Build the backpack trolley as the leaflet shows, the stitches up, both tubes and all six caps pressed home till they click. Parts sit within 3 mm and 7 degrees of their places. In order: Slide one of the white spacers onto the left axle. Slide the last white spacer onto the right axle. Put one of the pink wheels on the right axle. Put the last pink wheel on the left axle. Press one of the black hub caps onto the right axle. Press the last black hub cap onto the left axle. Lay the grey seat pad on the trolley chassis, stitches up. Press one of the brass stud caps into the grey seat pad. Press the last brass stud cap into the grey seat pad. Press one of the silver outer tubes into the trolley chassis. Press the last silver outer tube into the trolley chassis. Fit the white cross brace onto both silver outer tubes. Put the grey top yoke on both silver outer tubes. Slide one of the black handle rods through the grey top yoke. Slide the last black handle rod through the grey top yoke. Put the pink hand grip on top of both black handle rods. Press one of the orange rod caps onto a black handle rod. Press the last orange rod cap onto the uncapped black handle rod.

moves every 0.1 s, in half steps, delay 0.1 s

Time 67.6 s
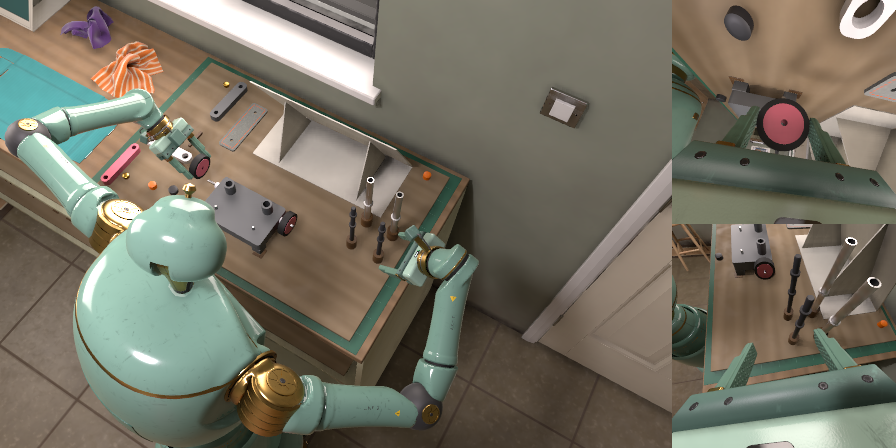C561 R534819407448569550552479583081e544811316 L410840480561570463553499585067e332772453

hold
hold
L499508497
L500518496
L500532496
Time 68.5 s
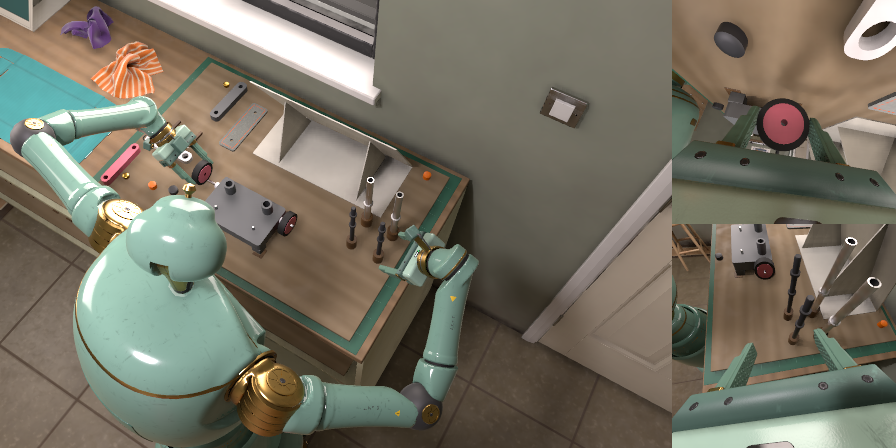C561 R534819407448569550552479583081e544811316 L411849479561570462553500585067e333775455

L511516490
L511504490
L508498493
hold
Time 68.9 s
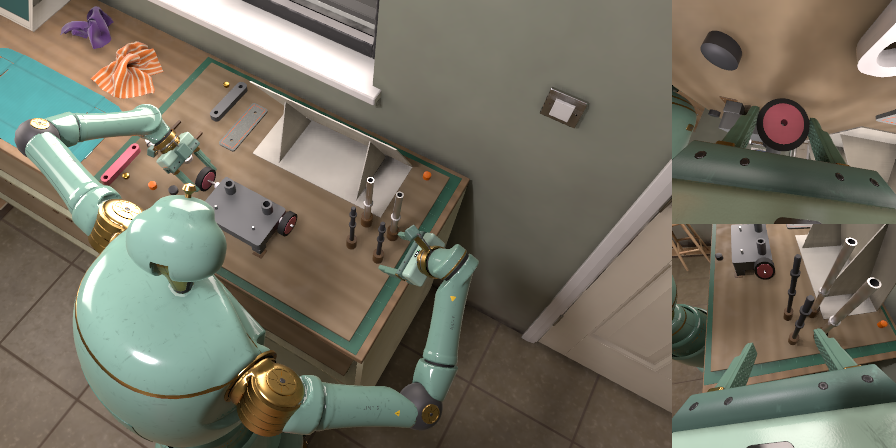C561 R534819407448569550552479583081e544811316 L413853478561570463553499585067e335776457

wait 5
L498500499
hold
hold
L508500493
L517500486
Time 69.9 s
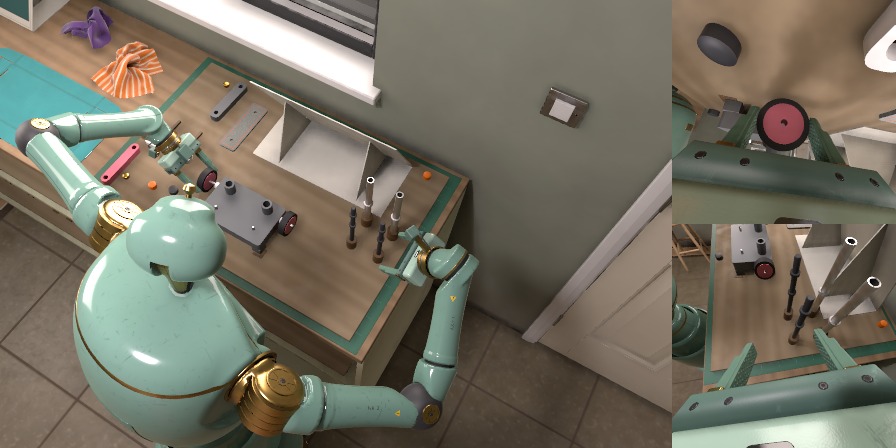C561 R534819407448569550552479583081e544811316 L413853477561570463553499585067e335776457

L521500483
L518500484
L513500491
L508500493
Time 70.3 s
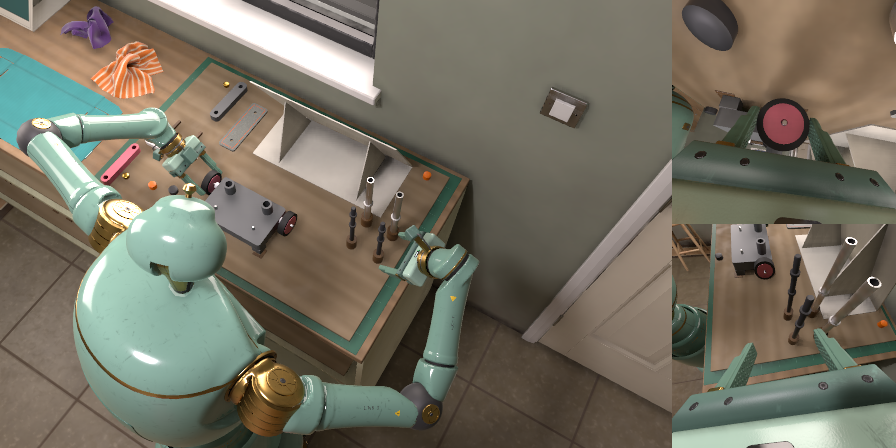C561 R534819407448569550552479583081e544811316 L417853475561570463552499585067e335777457

hold
L502500496
hold
L502500496500500500500
hold
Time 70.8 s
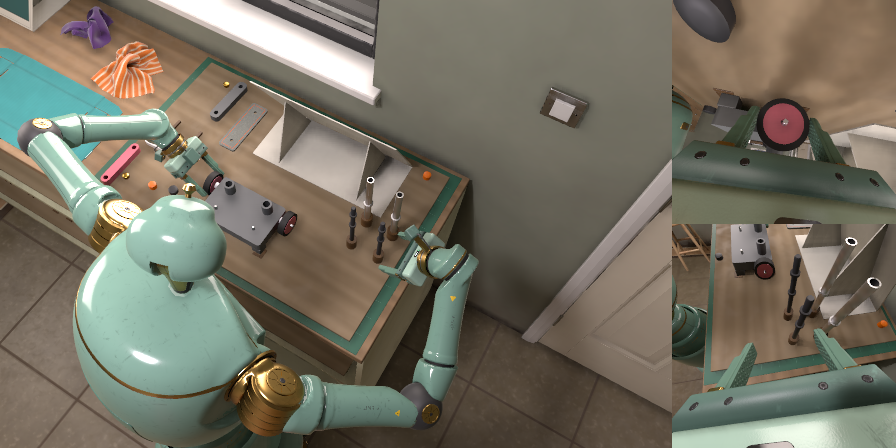C561 R534819407448569550552479583081e544811316 L418853474561570463552499585067e335777457

L502500496500500500514
L502500496500500500513
L501500498
hold
R497496501500500500467 L497498501
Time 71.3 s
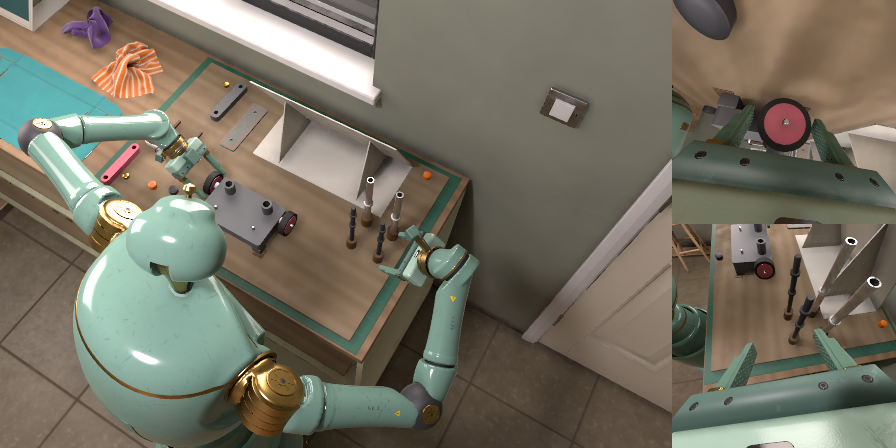C561 R534819406448569550552479583081e544811316 L418853474561570463552499585080e335777457

R485484504499498502500 L494492504
R469466505497496503500 L485482509
R447444509497494503500 L475470517
R431430510498490499500 L465460524
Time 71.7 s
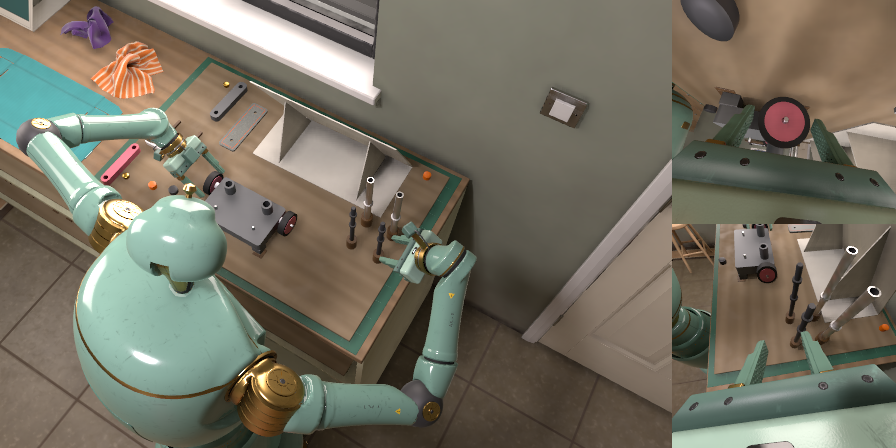C561 R531815407447569549551481584048e544810318 L417852475561570463552499585080e335776457

R417436513505482494500 L466460522
R409452515514474489500 L471466515
R399472518524462480500 L480476511
R395486518534454474500e485512546 L488484508
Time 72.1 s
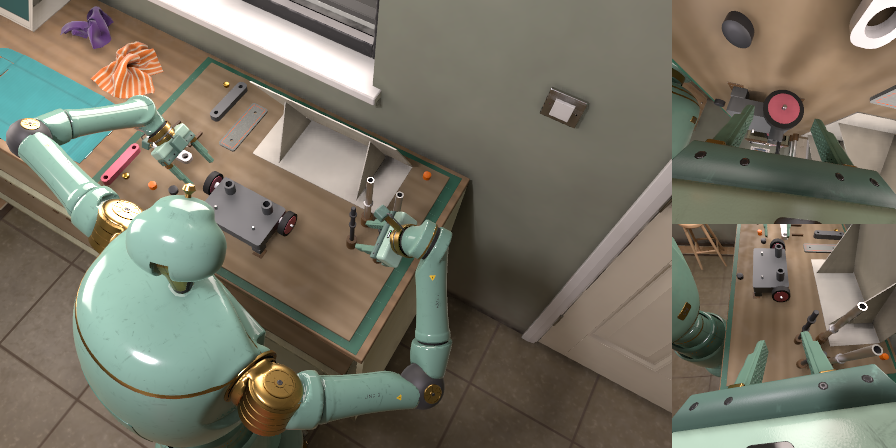C561 R512802410444570544537473589048e544806329 L410843479561570463552499585080e331772453

R392494519540448470500
R390498520543446469500
R392498519544446467500
R392496519544446467500
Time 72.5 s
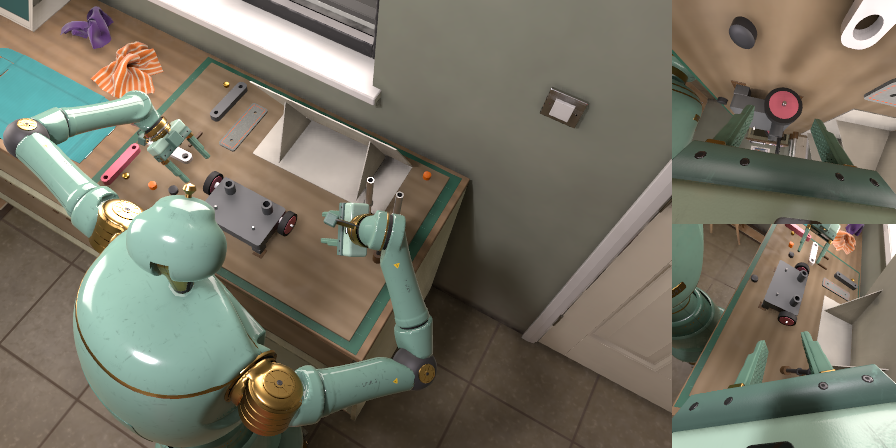C561 R493802414443570543500448585048e541808336 L409842480561570463552499585080e331772453

R393498517544446467500
R393502517544446467500
R399512519544446467500
R405522520544446467500
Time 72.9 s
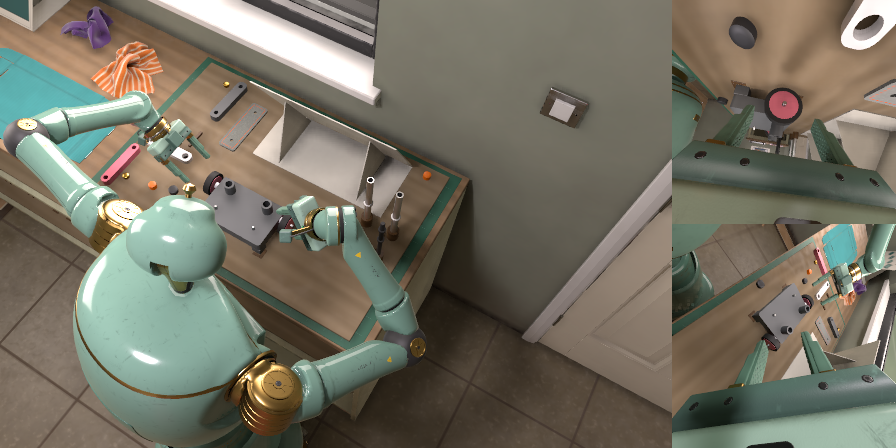C561 R468802418443571543452430552048e535805351 L409842480561570463552499585080e331772453

R415536518544446467500
R425548514545446465500
R435560512545446465500
R440568510545444465500e478522514
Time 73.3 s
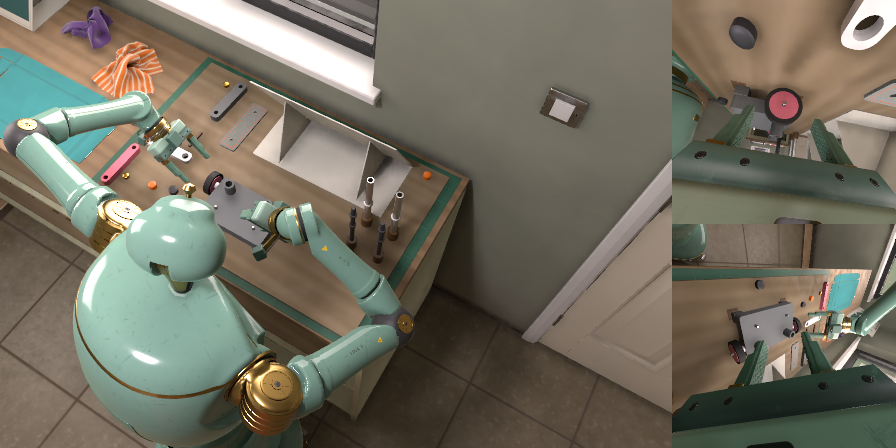C561 R452809422444571543426434512048e531805357 L409842480561570463552499585080e331772453

R446572508545444465500
R448574507545446465500
R447576509545446465500
R445576510545444465500
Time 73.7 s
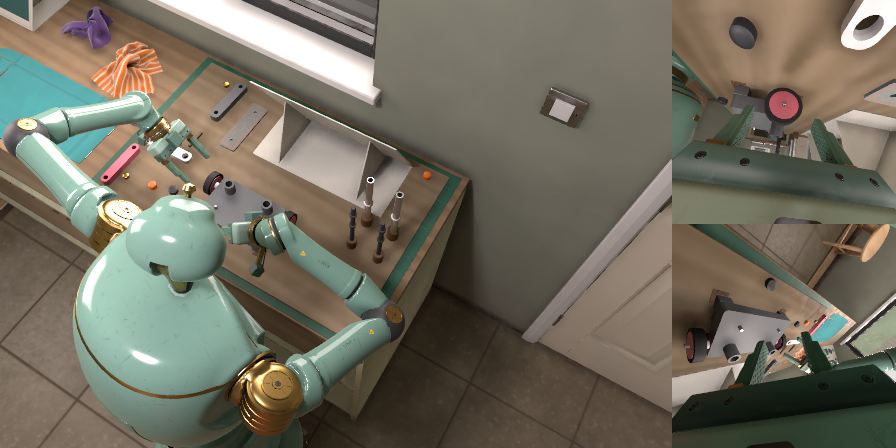C561 R438825424444571543418463456048e526809361 L409842480561570463552499585080e331772453

R444576512545444465500
R446572513541446468500
R452566509526458481500
R461556504509470495500
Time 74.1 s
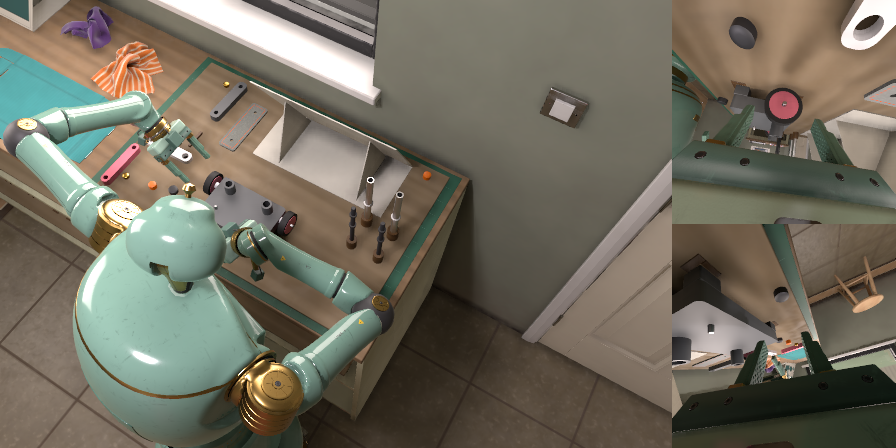C561 R426840426444571542439498421048e520811366 L409842480561570463552499585080e331772453

R479534502500484500500
R493512501
hold
hold
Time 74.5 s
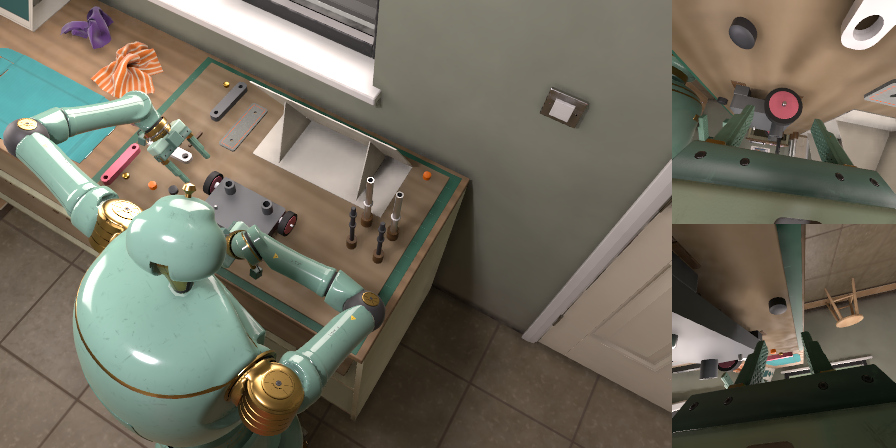C561 R422846426440571537447500415048e517812367 L409842480561570463552499585080e331772453

hold
hold
R502500501
R502502501
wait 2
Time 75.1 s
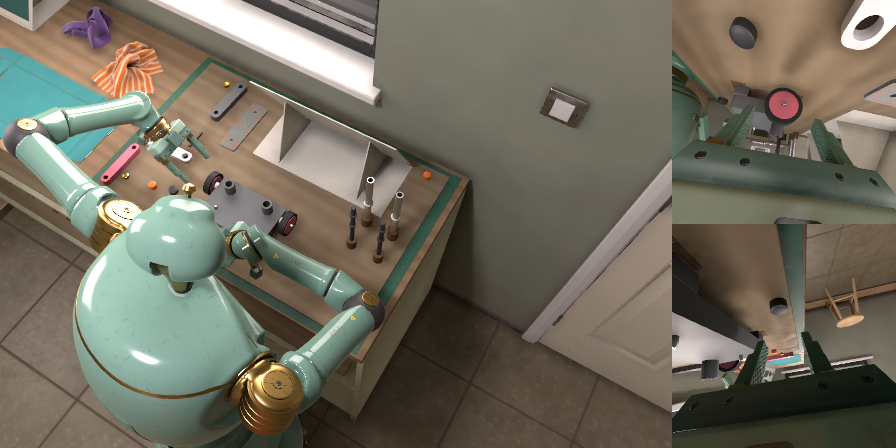C561 R422846426440571537447500415048e517813367 L409842480561570463552499585080e331772453

hold
R499510497
R497522497
R497532497
R497538497
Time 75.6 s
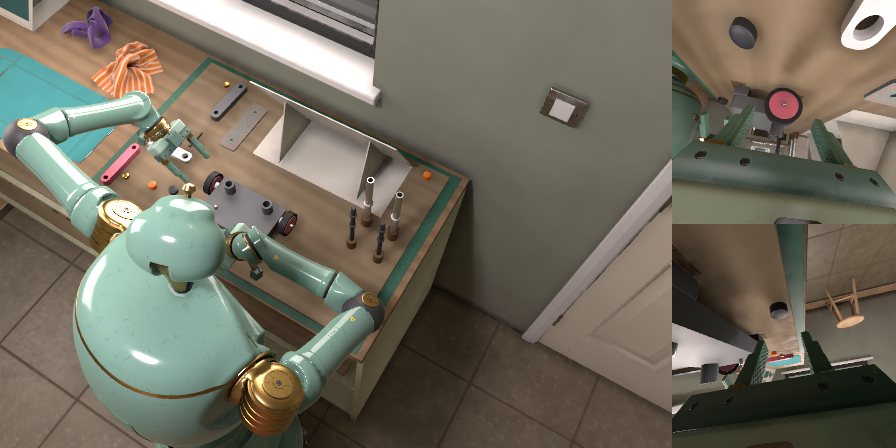C561 R422849426440571537447500415048e517815366 L409842480561570463552499585080e331772453

R497536497
R499530497
R498520499
R498514499
